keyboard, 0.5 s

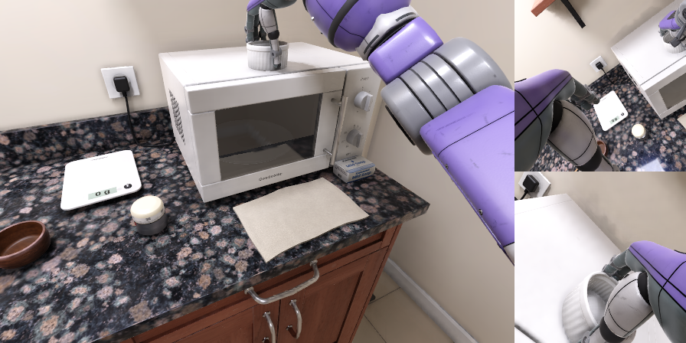R 15 109 614, 5 97 24, -51 -18 84, 82, tips 15 -1 125, 21 95 126, 4 96 127, -13 95 122. L -114 -117 222, 0 100 0, 42 0 -91, 96, tips 15 12 123, 21 -106 124, 4 -106 125, -13 -107 122. Camera 411, 0 56 83, 100 0 0

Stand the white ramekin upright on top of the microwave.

R> f1 x15
